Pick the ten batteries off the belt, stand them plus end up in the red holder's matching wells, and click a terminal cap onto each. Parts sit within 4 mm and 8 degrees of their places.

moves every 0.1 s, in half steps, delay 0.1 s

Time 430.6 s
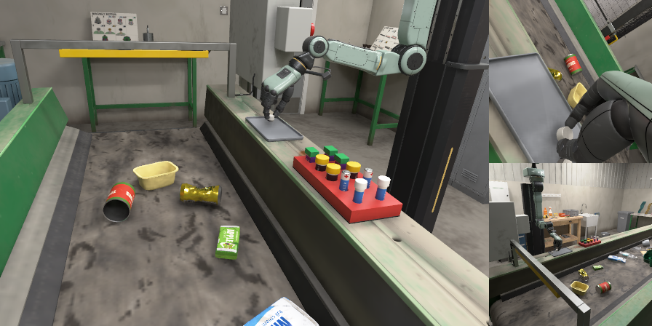C525 R529587545483597519419497441008t519537648i521576650m508554577r486551568e645540569

R503470445498492499500
R505474434497492498500
R504476427495492497500t501507498i501494498m500500499
R505478421495490497500
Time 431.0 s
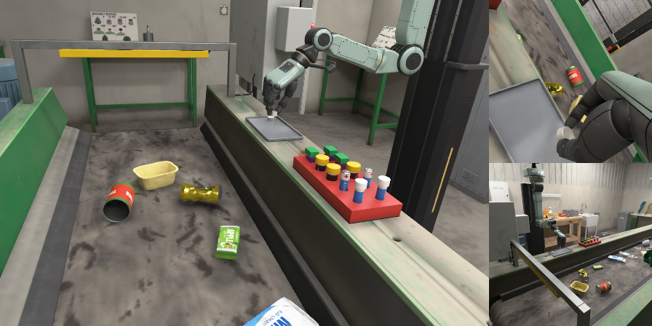C525 R530580531483597516422497437008t519537648i521576650m508554577r486551568e641541569

R507480417497490498500t501508498i501492498
R510480416497492498500t501506499i501494499m500500499r500501499
R514482418495492497500t501508498i501492498
R513482420495492497500t501509498i502490498
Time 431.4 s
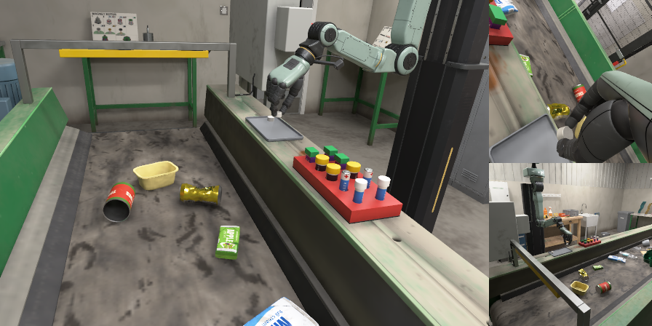C525 R532576513483598513427497432008t519538648i521576650m508554576r486552567e636540566

R513486420497494498500t501511497i502489497
R512488417497494498500t501512496i502488496
R515488417497494498500t501511497i501490497
R515488417497494498500t501512497i501488497
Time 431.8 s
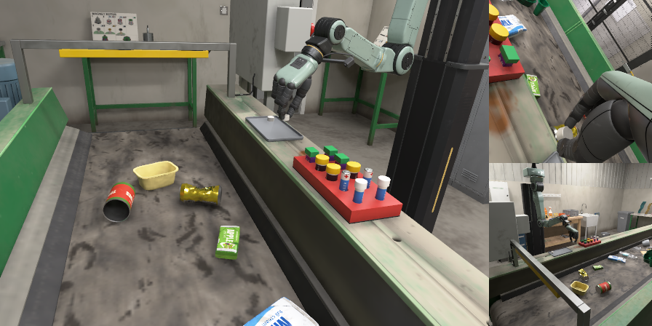C525 R535573494484598510430496429007t519538648i521575650m508554576r486552567e630539560

R516488417497494496500t501511497i501490497
R516488422497494498500t502512497i502488497
R517488420t502514496i502486496
R519488421498496499500t502512497i502488497
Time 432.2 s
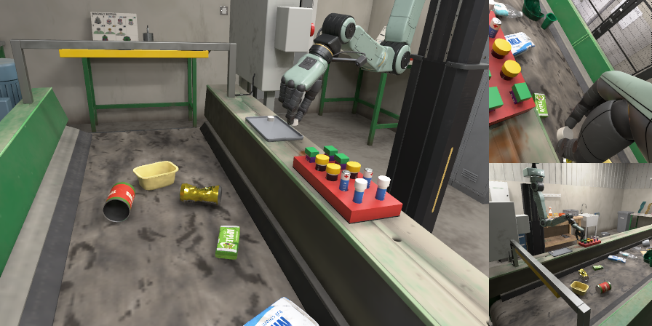C525 R539570476485599508433496426007t519538648i521575650m508554576r486552567e625538552

R522488420t501510497i501490497
R521492418498496499500t502512497i502488496
R521494418497496498500t501510497i501489497
R522494420498496499500t502512497i502488497
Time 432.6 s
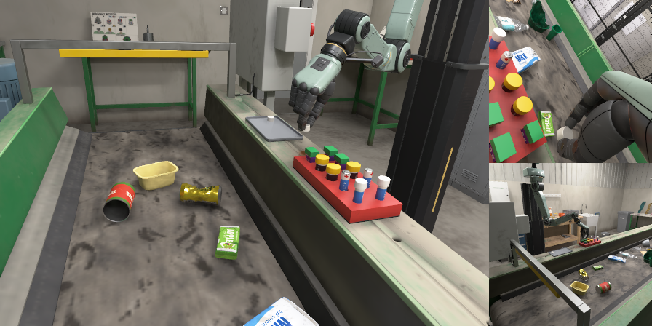C525 R544568455486599507435497424007t519538648i521575650m508554576r486552567e620535542

R524496420498496499500t501514496i502487496
R526500421
R528504422499498497500t501515496i502485495
R528504422t502515496
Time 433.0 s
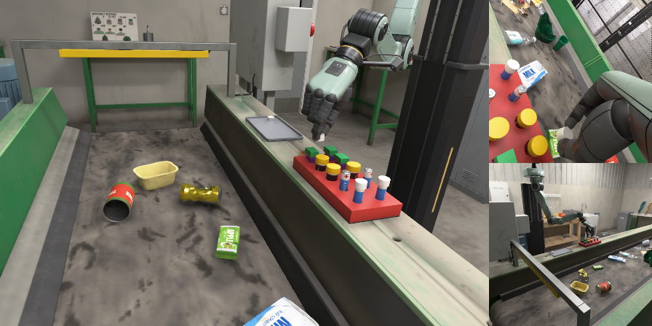C525 R550568439487599507436497423007t518538648i521575650m508554576r486552567e618530531

R527504428500498500500
R526508437
R522514448498498499500
R518518464
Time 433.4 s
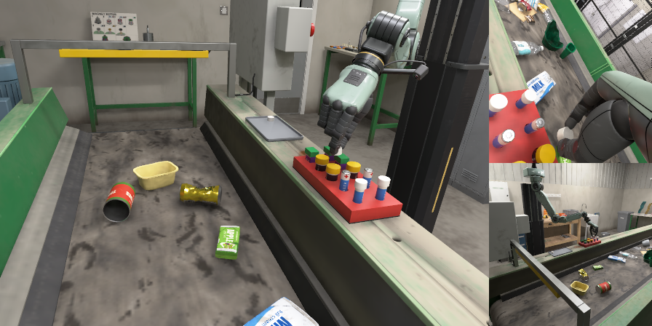C525 R556570424488599508437498422007t518538648i521575650m508554576r486552567e617525521

R511520481
R507520492t503513497i502488497
R502516497t502508498i501493498
R500510500t502506499i501494499
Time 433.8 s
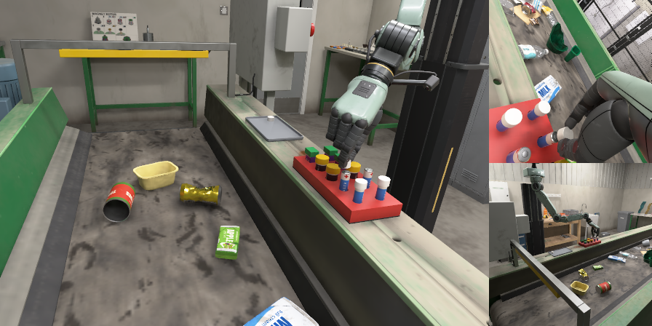C525 R558575419488599507437498422007t519538648i521575650m508554576r486552567e618524519

R500504500m500500501r500500501
hold
Rr500499501
hold
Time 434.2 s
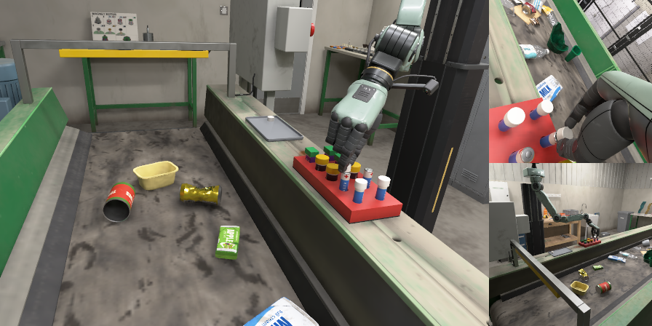C525 R558575419488599507438498422008t519537649i521575650m508554576r486551568e618524519

hold
R503502499505498503500
R504504497508498507500
R504504497
R501504498
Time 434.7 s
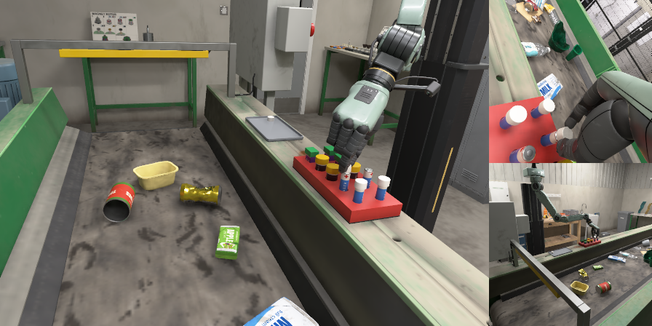C525 R558576419485598510438499421008t519537649i521575650m508554576r486551568e618524518

R500504500
hold
R500504500
R503504499
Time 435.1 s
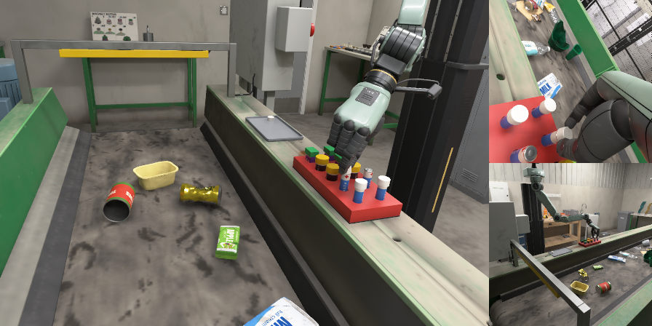C525 R558576419485598510438499421008t519537649i521575650m508554576r486551568e618524518

R504504497502500501500t501508498i501493498
R504504497503500504500t501509497i501491497
R501506498506500506500t501511497i501489497r500501499
R501506498506500506500t502512497i502488497m500500499
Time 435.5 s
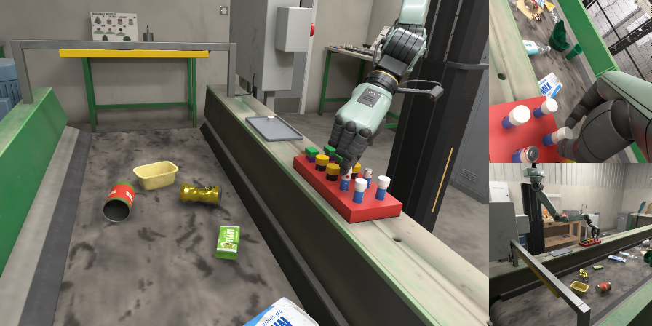C525 R559577419483598513438499421007t519538648i521575650m508554576r486551568e619523517

R501502498505500507500t501507498i501493498
R502504501505500507500i501494498
Rt501506499m500500501
Rr500499501
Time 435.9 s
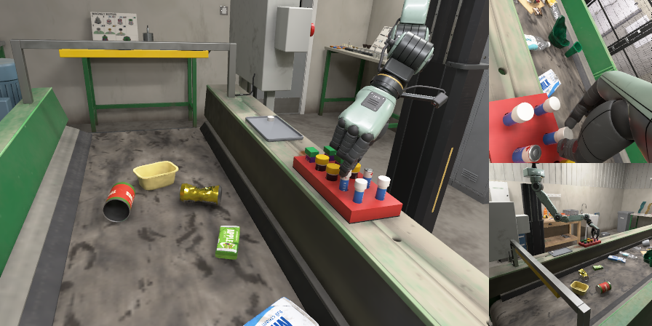C525 R559578419478596516438499421008t519537648i521575650m508554576r486552567e620523516

hold
hold
R500502500502500501500t502508498i501493498
R502506501503500504500r500500499
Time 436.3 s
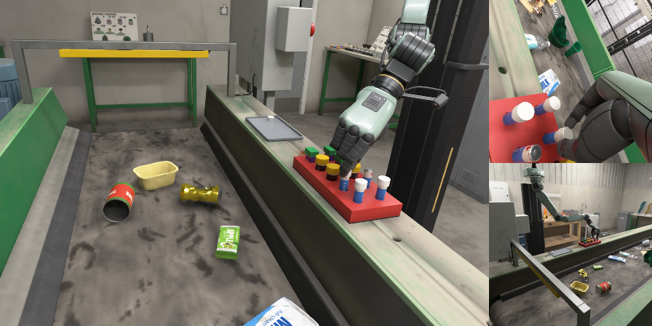C525 R559578419478596516438499421008t519537649i521575650m508554576r486551568e620523516

R502506501m500500499
R500508500r500501499
R499508502t501510498i501491498
R499508502t501512497i501489497
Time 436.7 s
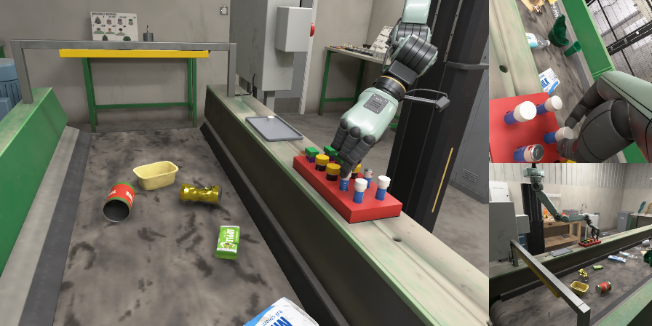C525 R559579419477596516438499421008t519538649i521575650m508554576r486552567e620523516

R499508502t502513496i502487496
R499508502t502515496i502486496
R499508502t503517495i503484495
R499508502i503483495
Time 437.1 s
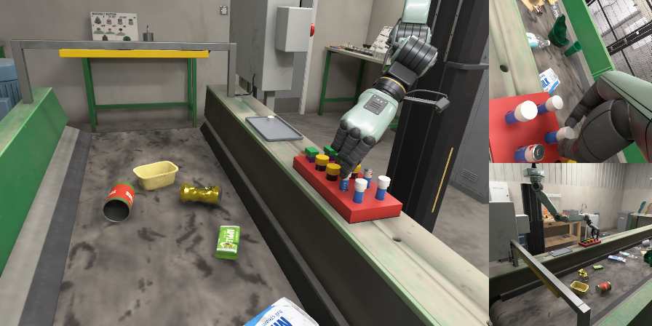C525 R559579419477596517438499421006t518539648i521575650m508554576r486552567e620523516

hold
hold
R499502502t503515496i502486496
R499498502t503514496i501487496
R499496502t502513496i501488496
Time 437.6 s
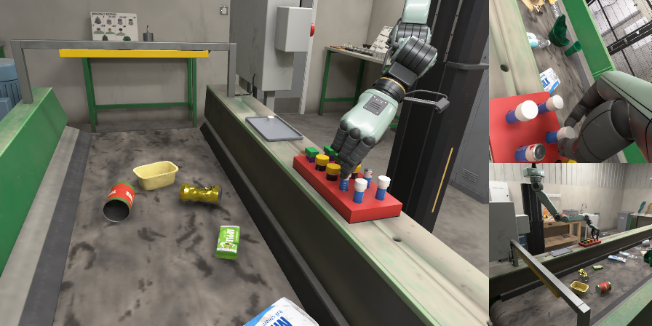C525 R559579419477596517438499421006t519539648i521575650m508554576r486552567e620523516

R500494500t502509498i501492498m500501500
R498492499t501505499i500495499
R498492499t501504499i500496499m500500502r500499502
Rm500499503
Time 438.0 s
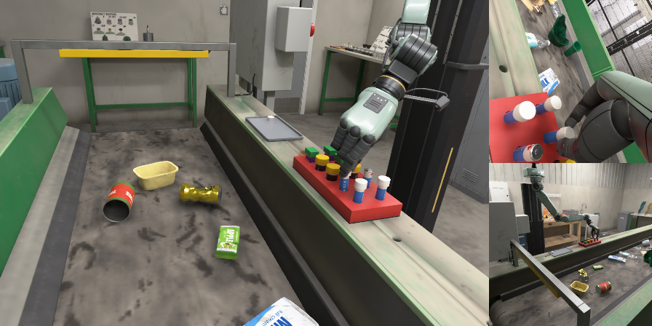C525 R559578419477596517438499421008t519538649i521575650m508554576r486552568e620523516

Rm500499503r500499502
Rr500499502
hold
hold
R500502500
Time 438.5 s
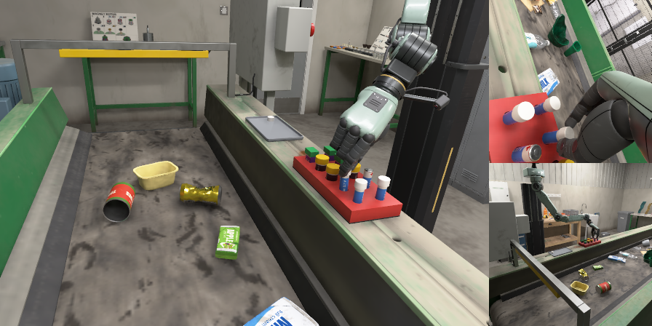C525 R559578419477596517438499421007t519538649i521576650m508553579r486550571e620523516

R501506498
R500506500
R500504500t500503499i500496499m500500501
Rt500501500i500499500
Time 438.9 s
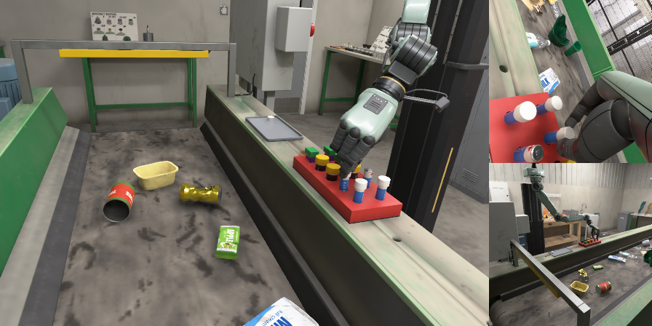C525 R559579419477596517438499421008t519538649i521576650m508553579r486550571e620523515

Rt500499500i500501500m500500499
Rm500500499
Rt500499500i500501500
Ri500501500
Rt500497500i499503500
Rt500495500i499505500m500500502r500499503
Ri499503500m500499506r500499506
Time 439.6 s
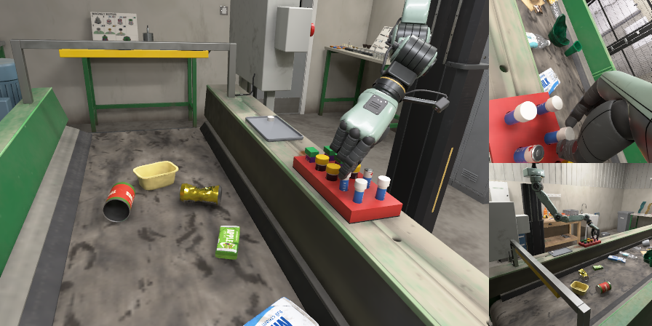C525 R559579419477596517438499421012t519534649i520579650m508553578r486550571e620523515

Ri500502500m500500505r500499506
Rr500499505
Rm500500503
Rr500500502
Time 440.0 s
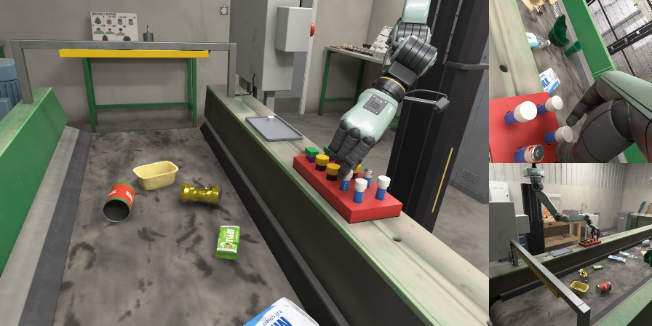C525 R559579419477596517438499421017t519531649i520582650m508553584r486548578e620523515

R500496500m499500503
R499490502m499500503
R499480502
R499472502m500500503
